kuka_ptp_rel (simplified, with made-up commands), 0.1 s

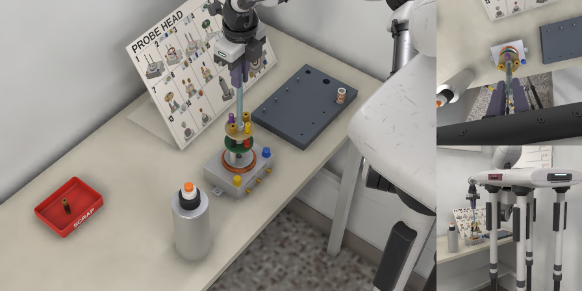R joints 61 115 -66 118 -57 97 59, 601 43 311, 0 0 -100, 10 -99 0, 13. Torso joints 687. Base. Camera -97 766 1258, 48 -45 -76, -70 -72 -1

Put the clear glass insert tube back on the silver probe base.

PTP_REL {A1 0.06, A2 -0.14, A3 -0.18, A4 0.22, A5 -0.19, A6 -0.17, A7 0.03}
GRIP(9.5)
